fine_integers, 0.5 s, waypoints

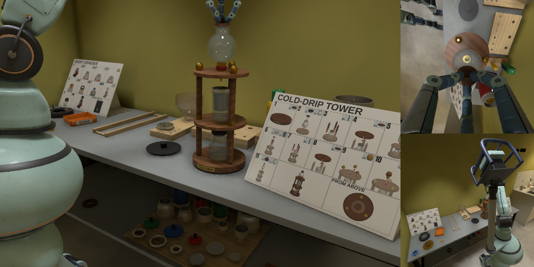R 490 -251 486, 0 0 -100, 91 -41 0, 13, tips 0 -15 146, 12 7 146, -13 7 146. Base. Camera -401 -742 473, 79 51 -34, 54 -84 0
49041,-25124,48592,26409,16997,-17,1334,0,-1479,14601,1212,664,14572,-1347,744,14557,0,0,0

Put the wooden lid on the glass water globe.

49028,-25132,48675,26409,16998,-16,3641,0,-2606,14629,2222,1311,14586,-2309,1281,14603,3,-1,0
